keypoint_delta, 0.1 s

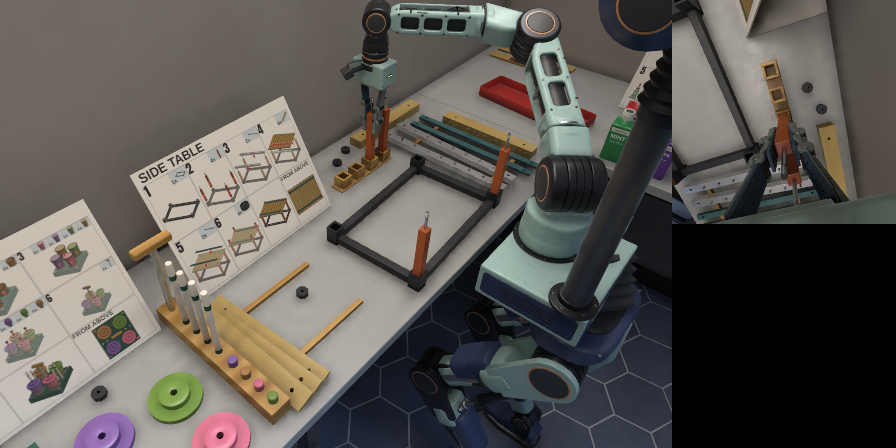R 93 737 1213, 0 100 0, -74 0 67, 19. Base. Camera 880, 0 67 74, 100 0 0

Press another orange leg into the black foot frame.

R500474500486500512514500487
